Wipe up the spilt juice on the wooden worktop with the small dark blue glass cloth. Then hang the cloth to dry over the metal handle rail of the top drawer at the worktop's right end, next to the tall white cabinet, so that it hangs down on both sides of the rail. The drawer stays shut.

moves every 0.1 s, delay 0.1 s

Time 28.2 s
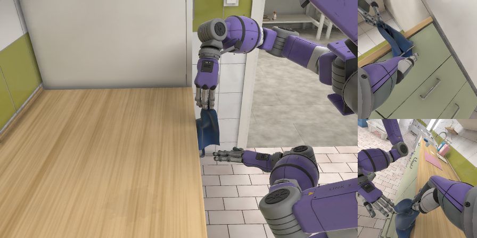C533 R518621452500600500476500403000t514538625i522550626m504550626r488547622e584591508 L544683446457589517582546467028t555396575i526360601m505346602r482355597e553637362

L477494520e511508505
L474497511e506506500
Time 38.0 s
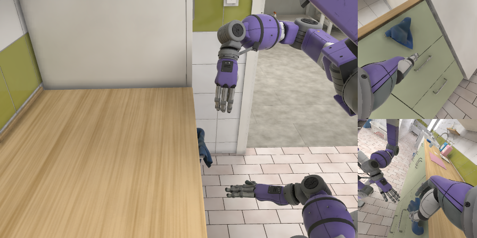C533 R534625462500600500476500403048t515515625i521578625m504578626r487579621e604586512 L557706427470595512588532465029t555396575i526359600m505345600r482355598e588664337

hold
hold
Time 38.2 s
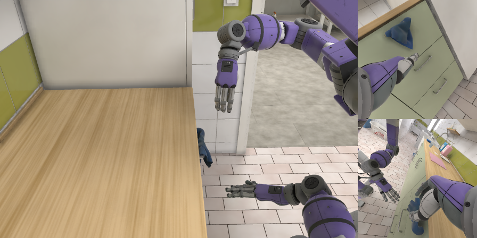C533 R534625462500600500476500403048t515515625i521578625m504578626r487579621e604586512 L557706427470595512588532465029t555396575i526359600m505345600r482355598e588664337

hold
hold
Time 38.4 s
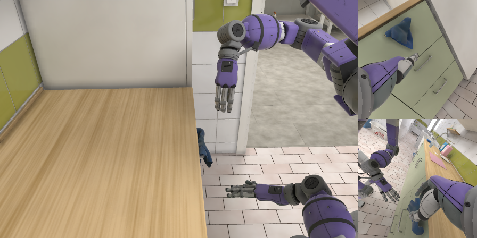C533 R534625462500600500476500403048t515515625i521578625m504578626r487579621e604586512 L557706427470595512588532465029t555396575i526359600m505345600r482355598e588664337

hold
hold
